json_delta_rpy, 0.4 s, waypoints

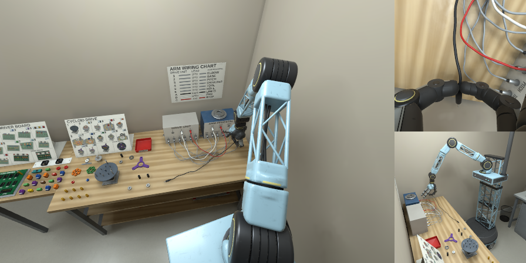R 694 -343 140, 7 -7 -99, 99 9 6, 0, tips 0 -14 158, 30 126 156, 0 9 160, -30 126 155. Base. Camera 17 178 1075, 67 -22 -71, -31 -95 0

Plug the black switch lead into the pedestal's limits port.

{"arm": {"position": {"x": 33.2, "y": -9.9, "z": -3.0}, "rotation": {"roll": 0.4, "pitch": -1.8, "yaw": 26.0}, "thumb": {"thumb_x": 0.0, "thumb_y": 2.8, "thumb_z": -1.2}, "index": {"index_x": 0.0, "index_y": 0.3, "index_z": -0.2}, "middle": {"middle_x": 0.0, "middle_y": -4.4, "middle_z": -2.8}, "ring": {"ring_x": 0.0, "ring_y": 0.3, "ring_z": -0.2}}, "base": {"forward": 0.3, "left": 0.0, "turn_left": 0.0}}
